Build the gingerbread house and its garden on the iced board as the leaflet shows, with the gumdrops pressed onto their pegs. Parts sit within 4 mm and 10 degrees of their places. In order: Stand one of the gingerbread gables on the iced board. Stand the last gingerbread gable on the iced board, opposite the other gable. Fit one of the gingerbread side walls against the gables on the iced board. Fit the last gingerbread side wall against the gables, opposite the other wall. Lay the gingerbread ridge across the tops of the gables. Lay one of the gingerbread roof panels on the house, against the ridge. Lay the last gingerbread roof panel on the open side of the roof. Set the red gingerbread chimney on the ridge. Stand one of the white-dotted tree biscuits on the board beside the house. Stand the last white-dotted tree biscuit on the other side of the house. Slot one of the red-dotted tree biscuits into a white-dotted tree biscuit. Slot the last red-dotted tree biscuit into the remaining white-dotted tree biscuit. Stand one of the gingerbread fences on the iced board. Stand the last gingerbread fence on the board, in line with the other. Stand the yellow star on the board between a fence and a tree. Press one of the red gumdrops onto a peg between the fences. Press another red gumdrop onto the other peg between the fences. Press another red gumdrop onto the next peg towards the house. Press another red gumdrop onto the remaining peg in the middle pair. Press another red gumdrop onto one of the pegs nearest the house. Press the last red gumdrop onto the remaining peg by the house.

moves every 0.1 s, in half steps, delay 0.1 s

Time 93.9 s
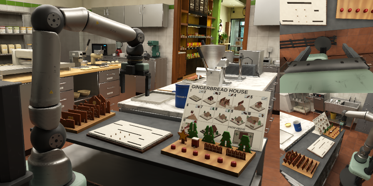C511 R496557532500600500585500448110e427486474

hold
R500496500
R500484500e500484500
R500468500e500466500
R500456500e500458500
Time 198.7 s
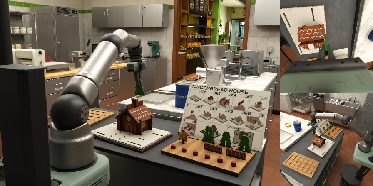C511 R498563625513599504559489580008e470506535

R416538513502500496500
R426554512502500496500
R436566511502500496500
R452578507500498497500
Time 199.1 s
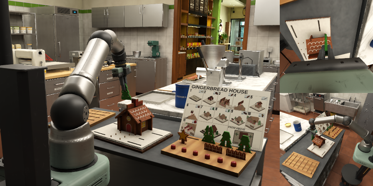C511 R479572628517598505559486580008e460504536

R464586506500498497500e473522518
R474586505
R483580502
R496564501
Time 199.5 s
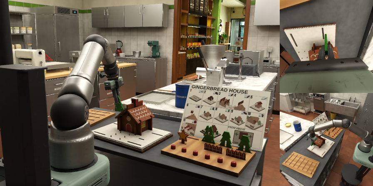C511 R470591629519598505558485580008e454508539

R497548500
R497524500
R500506500
hold
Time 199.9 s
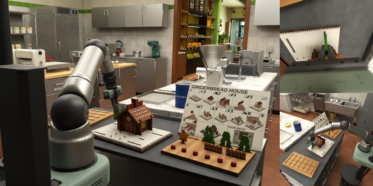C511 R469601630519598505558485580008e454512542

hold
R500514500
R500528500
R501528501
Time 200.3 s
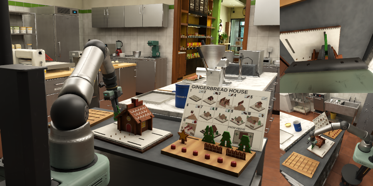C511 R469603630519598505558485580008e454513542

R500520500
R497512497
R493506496499500499500
R494504503493502504500
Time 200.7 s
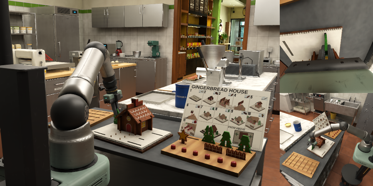C511 R469607629519598505558484580008e454515543

R497504511488502511500
R504506510488502519500
R511506506492502524500
R511508500501500521500
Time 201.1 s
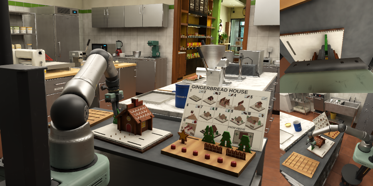C511 R469608631509600498560497580008e457522546

R507508499507500513500
R504506496
R504508499501500501500
hold
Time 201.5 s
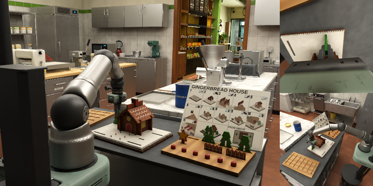C511 R471610631500600500560500580008e463523545

hold
hold
R500502500500500500515
hold
hold
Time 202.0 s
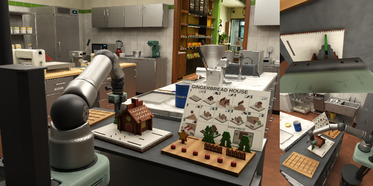C511 R471610631500600500560500580008e463523545

R500500500
R500486500
R500464500
R507446499
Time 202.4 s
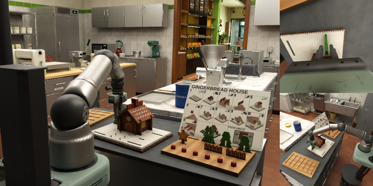C511 R471609631500600500560500580023e463523545

R520438495
R540434490
R561434484
R580438480
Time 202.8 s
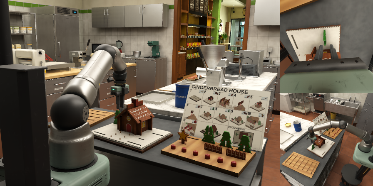C511 R476596629500600500560500580023e465517542

R588444477
R591450477
R594450478
R596454473
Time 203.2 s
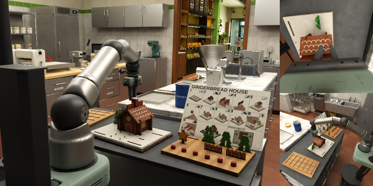C511 R495583625500600500560500580023e474512537

R597460472499502499500
R596466470
R597474466
R596480459
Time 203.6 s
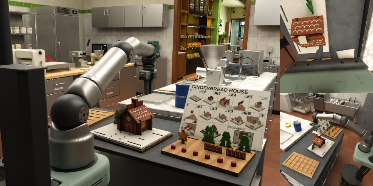C511 R516574619500600500561500580023e483514534

R595488455
R594496451
R592504446
R587512443
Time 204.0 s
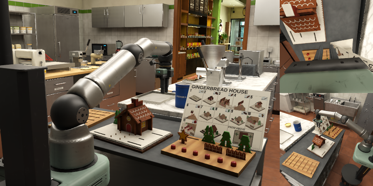C511 R538571608500600500561500580023e493516530

R584522440500502500500
R580528436
R577536433
R573538432
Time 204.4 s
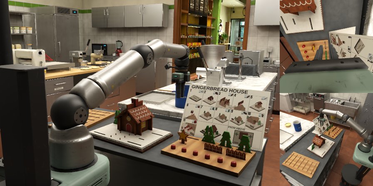C511 R557575595500600500561500579023e502516523

R573540432
R573544432
R571546433
R564548437
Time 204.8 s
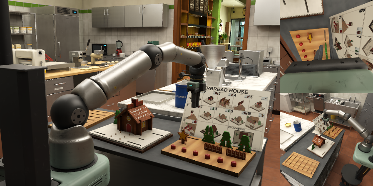C511 R573584580500600500561500579023e511517515

R558550445
R542544460
R522532479
R506516495
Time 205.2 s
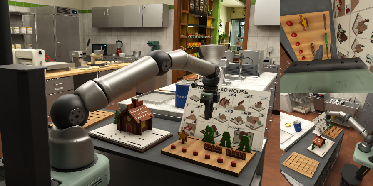C511 R586595568500600500561500579023e518522510

R501506499
hold
hold
hold
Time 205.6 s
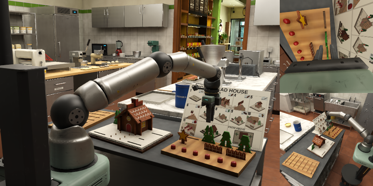C511 R587597567500600500561500579023e518523509

R500522500500500500497
R500544500
R500554500
R500550500
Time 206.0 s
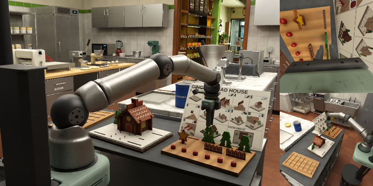C511 R587604567500600500561500579020e519525510

R500540500
R500526500
R500514500
hold
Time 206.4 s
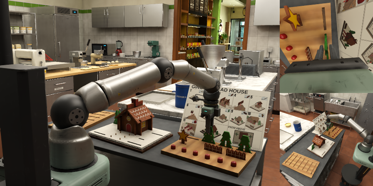C511 R587611567500600500561500579020e520528510

hold
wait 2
R500500500500500500488
hold
hold
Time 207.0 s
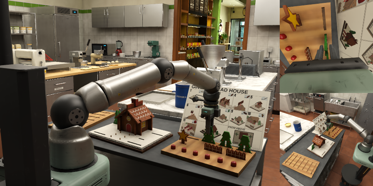C511 R587612567500600500561500579008e520529511

hold
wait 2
R500488500
R500474500
R500464500
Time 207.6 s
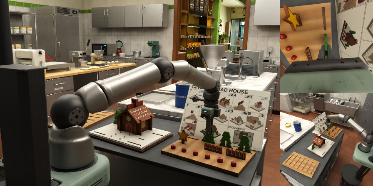C511 R587611567500600500561500579008e520528510

R497460500
R491466503
R479476506
R448482518504500502500
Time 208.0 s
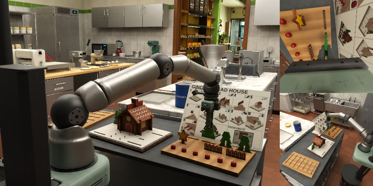C511 R586603567500600500561500579008e519524510

R420482529508500500500
R404484532508500500500
R401490535508500500500
R401492535511500500500
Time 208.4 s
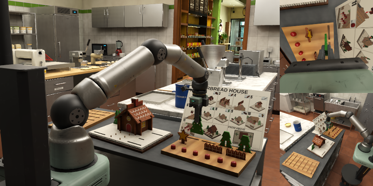C511 R570599572500600505561496579008e511509509

R400492536511500500500
R401494535511500500500
R401496535510498502500
R401498532510498502500
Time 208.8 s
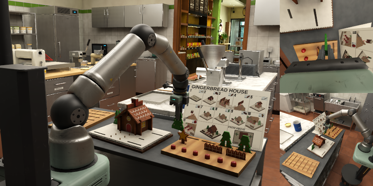C511 R548598580500599513561489578008e501497508

R406504534510500502500
R427512525506500500500
R451518515
R473516509
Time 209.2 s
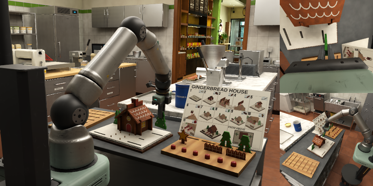C511 R528599587500598520561485578008e493491509

R490510504
hold
hold
hold
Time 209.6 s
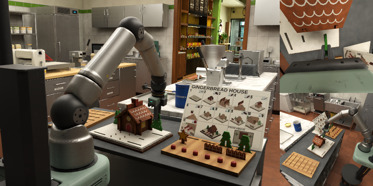C511 R524601588500598519561485578008e492492510

R501516499
R501532499
R503530500
R500518500
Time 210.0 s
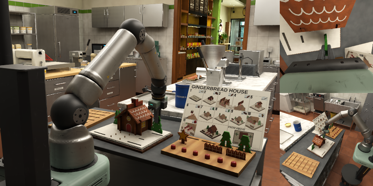C511 R525606588500598519561485578008e493493511

R499510496
R499506493
R504504493493500504500
R510506499486500508500
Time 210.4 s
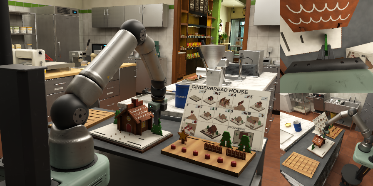C511 R525607587499598519561485578008e494494512

R508508509479498506500
R502508511476498501500
R498508510480500494500
R497506506489500491500
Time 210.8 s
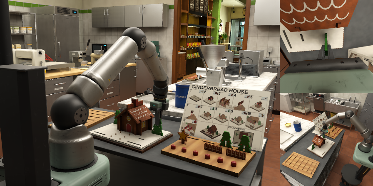C511 R526609589497600503560499580008e494501518

R496506504
R497506503499500499500
R499504501
hold
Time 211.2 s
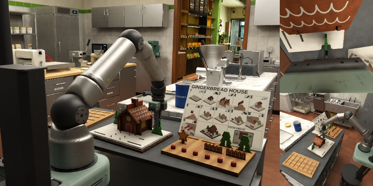C511 R525610590500600500560500580008e492502521

hold
R500504500500500500517
hold
hold
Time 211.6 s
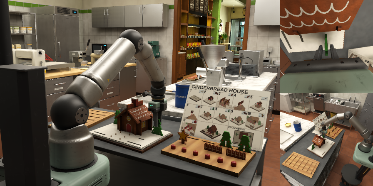C511 R525611590500600499560500580025e492503522

hold
R499494501
R499476501
R500458500
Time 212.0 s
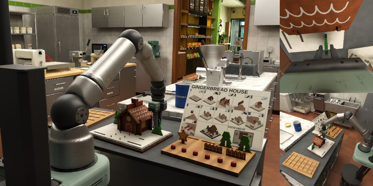C511 R525610590500600500560500580025e492502522

R507454496
R519456494
R539460483
R559468472
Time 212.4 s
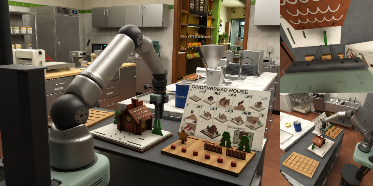C511 R528599589501600500560500580025e491498518

R577478466
R586484463
R589492460
R588496459500502500500
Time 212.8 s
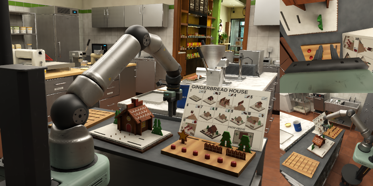C511 R546595581500600500560500580025e497499513

R590498459
R590500459
R590502459
R590502459
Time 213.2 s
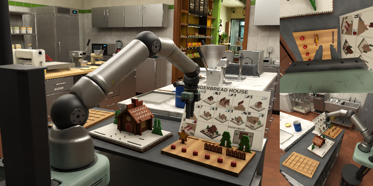C511 R566594572500600500561500579025e507504509

R590502459
R590504459
R589508460500502500500
R586512463
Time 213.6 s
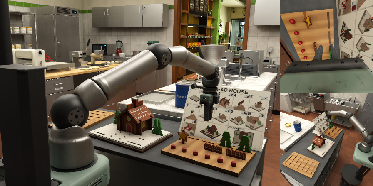C511 R586595562500600500561500579025e517515506

R569518471
R547522480
R526518489
R510512496
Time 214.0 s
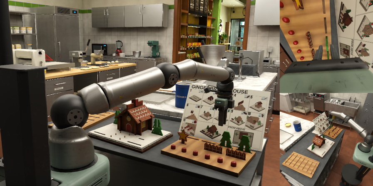C511 R599599556500600500562500579025e525533506

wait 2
R500500500
hold
R500504500
R500520500
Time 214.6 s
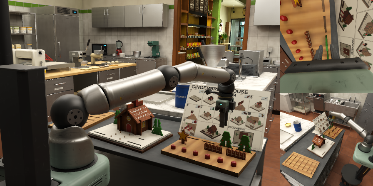C511 R600600556500600500562500579025e525535506

R500542500
R500558500
R500562500
R500550500
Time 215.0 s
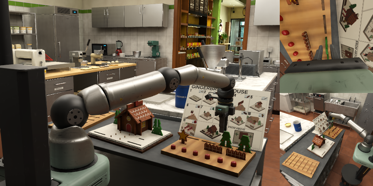C511 R600608556500600500562500579025e526538506

R501532501
R500516500
hold
hold
